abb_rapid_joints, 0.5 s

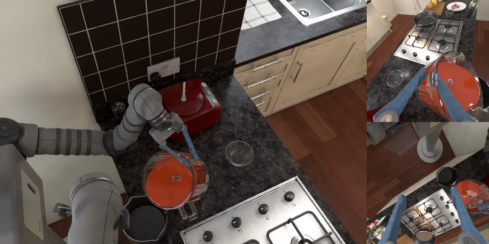R joints 146 46 -96 105 -99 144 -155, 337 -214 426, 0 0 -100, 28 96 0, 124. L joints 62 -5 -12 100 153 157 -95, 604 -5 289, 42 -57 -71, -90 -36 -24, 11. Camera 404 -459 1248, 19 52 -83, 95 -31 3
T_ROB_R: MoveAbsJ [145.9,46.0,-96.1,105.3,-99.2,144.5,-154.6], vmax, fine, tool0;
T_ROB_R: g_MoveTo 124.0;
T_ROB_L: MoveAbsJ [62.4,-4.7,-12.3,99.7,153.0,157.1,-95.0], vmax, fine, tool0;
T_ROB_L: g_MoveTo 11.3;

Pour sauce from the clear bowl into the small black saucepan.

T_ROB_R: MoveAbsJ [146.0,46.1,-96.0,105.4,-99.2,144.5,-154.5], vmax, fine, tool0;
T_ROB_L: MoveAbsJ [63.8,-4.9,-12.0,97.5,153.7,160.3,-98.4], vmax, fine, tool0;
T_ROB_L: g_MoveTo 0.0;
